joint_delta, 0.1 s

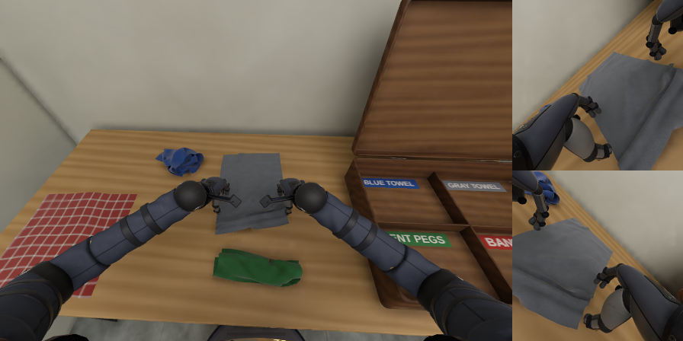R joints 25 28 -49 111 10 -77 47, 497 -96 65, 2 1 -100, 99 13 3, 58, tips 15 10 124, 24 83 126, 6 83 125, -10 40 66, -21 39 59. L joints 28 35 -53 112 16 -71 49, 501 117 65, 3 -2 -100, -98 18 -3, 59, tips 15 -9 124, 24 -83 125, 6 -83 125, -10 -40 66, -22 -39 60. Torso joints 763. Base. Head 0 50. Camera 126 0 670, 64 0 -77, 0 -100 0

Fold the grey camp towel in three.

R533493503478524497489501t500500500i500500500m500500500r500500500l500500500 L524490510484515485495499t500499500i500500501m500500500r500500500l500500500 B500500500 E500501
